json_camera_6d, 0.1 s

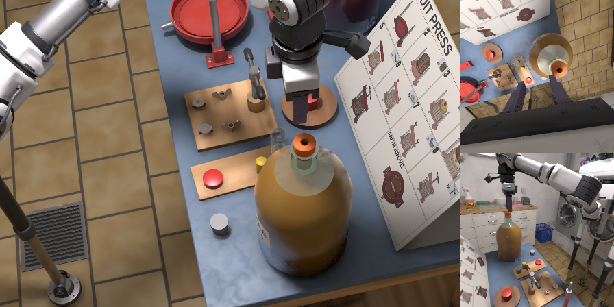R 101 -79 1165, 7 56 83, 9 82 -56, 47. Camera 1280, -7 -56 -83
{"arm": {"position": [0.101, -0.079, 1.165], "rotation": [0.993, -0.115, -0.003, 0.093, 0.822, -0.562], "gripper": 0.047}}

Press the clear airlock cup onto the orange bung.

{"arm": {"position": [0.096, -0.095, 1.211], "rotation": [0.993, -0.115, -0.003, 0.093, 0.823, -0.561], "gripper": 0.051}}
